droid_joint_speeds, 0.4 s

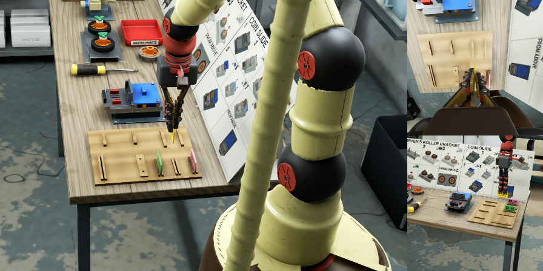R joints 0 6 36 101 -1 38 21, 509 -22 117, 0 0 -100, -34 -94 0, 2. Torso joints 258. Base. Camera -655 734 1113, 65 -48 -60, -53 -84 10

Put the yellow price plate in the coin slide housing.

[-0.03, 0.26, -0.17, -0.38, 0.01, 0.28, 0.02, 1.00, 0.000, 0.000, 0.000, 0.000]
